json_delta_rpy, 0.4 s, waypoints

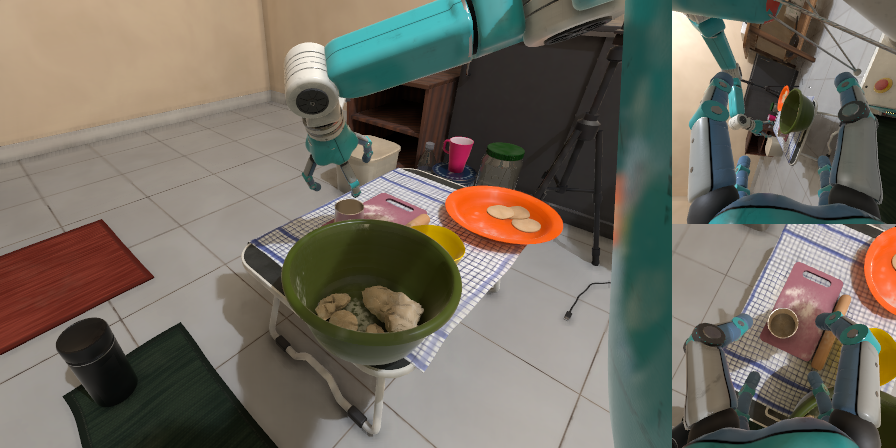R 539 -483 423, 21 -51 -84, -89 25 -38, 89, tips 0 -51 123, 51 0 123, 0 51 123, -51 0 123. L 330 90 553, -32 -93 -18, -85 36 -37, 126, tips 0 73 123, 73 0 123, 0 -73 123, -73 0 123. Head -46 34. Camera 145 -63 697, 58 -59 -56, -72 -70 0

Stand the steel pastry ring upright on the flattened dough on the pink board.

{"right": {"position": {"x": -6.7, "y": 17.1, "z": 20.5}, "rotation": {"roll": -1.9, "pitch": -0.9, "yaw": 0.0}, "grip": 0.71, "thumb": {"thumb_x": 0.0, "thumb_y": -0.2, "thumb_z": 0.0}, "index": {"index_x": -0.2, "index_y": 0.0, "index_z": -0.3}, "middle": {"middle_x": 0.0, "middle_y": 0.4, "middle_z": 0.0}, "ring": {"ring_x": -0.3, "ring_y": 0.0, "ring_z": 0.0}}, "left": {"position": {"x": 0.1, "y": -0.1, "z": 0.0}}, "head": {"pan": -0.1, "tilt": 0.0}}
